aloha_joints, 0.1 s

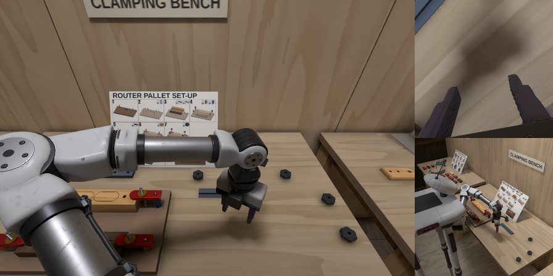R joints -56 108 85 134 73 81 -48, 568 -81 100, 0 0 -100, -49 -87 0, 60. Torso joints 554. Base. Head 0 37. Camera 257 0 581, 80 0 -60, 0 -100 0
[-0.975, 1.893, 1.481, 2.346, 1.281, 1.406, -0.846, 0.54, 0.554, 0.000, 0.000, 0.000, 0.000, 0.640]

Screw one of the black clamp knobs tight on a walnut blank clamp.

[-0.794, 1.880, 1.505, 2.285, 1.298, 1.416, -1.216, 0.54, 0.554, 0.000, 0.000, 0.000, -0.002, 0.640]
